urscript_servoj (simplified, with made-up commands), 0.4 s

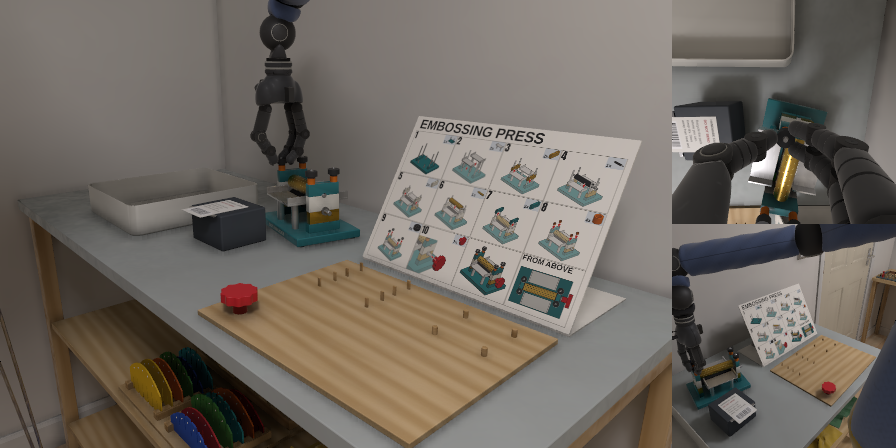R joints 72 8 -89 74 -83 -17 154, 783 112 161, 0 0 -100, 100 1 0, 13, tips 0 -20 176, 15 15 177, -15 17 178. Torso joints 948. Base. Camera 107 -975 389, 58 76 -29, 79 -61 0
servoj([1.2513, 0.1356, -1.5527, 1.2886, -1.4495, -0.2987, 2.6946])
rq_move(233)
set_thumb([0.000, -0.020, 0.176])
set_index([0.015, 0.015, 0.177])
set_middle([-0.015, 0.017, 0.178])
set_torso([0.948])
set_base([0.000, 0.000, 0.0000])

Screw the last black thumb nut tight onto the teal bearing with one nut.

servoj([1.2645, 0.1364, -1.5713, 1.2963, -1.4396, -0.2867, 2.7056])
rq_move(254)
set_thumb([0.000, -0.016, 0.175])
set_index([0.015, 0.013, 0.177])
set_middle([-0.015, 0.013, 0.177])
set_torso([0.946])
set_base([0.000, 0.000, -0.0004])
